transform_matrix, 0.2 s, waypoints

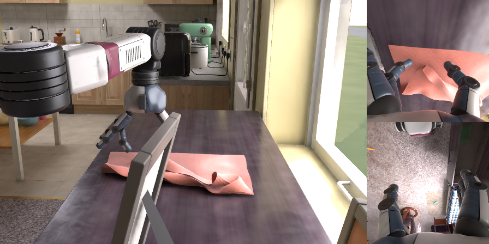R 454 73 1229, 0 0 -100, 0 100 0, 126, tips 0 -75 145, 23 74 147, 0 74 147, -23 74 147. L -233 706 1077, 0 -1 -100, -1 100 -1, 66, tips 0 44 145, 23 -103 129, 0 -40 146, -23 -100 132. Camera 606 828 1382, -96 -4 -28, -4 100 1
right matrix: -1.000 0.000 0.000 0.454 0.000 1.000 0.000 0.073 0.000 0.000 -1.000 1.229; gripper: 0.126; thumb: 0.000 -0.075 0.145; index: 0.023 0.074 0.147; middle: 0.000 0.074 0.147; ring: -0.023 0.074 0.147
left matrix: -1.000 -0.010 0.000 -0.233 -0.010 1.000 -0.014 0.706 0.000 -0.014 -1.000 1.077; gripper: 0.066; thumb: 0.000 0.044 0.145; index: 0.023 -0.103 0.129; middle: 0.000 -0.040 0.146; ring: -0.023 -0.100 0.132

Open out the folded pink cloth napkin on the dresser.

left matrix: -0.985 -0.171 0.002 -0.226 -0.171 0.985 -0.003 0.708 -0.002 -0.003 -1.000 1.083; gripper: 0.051; thumb: 0.000 0.040 0.145; middle: 0.000 -0.032 0.147; ring: -0.023 -0.103 0.129
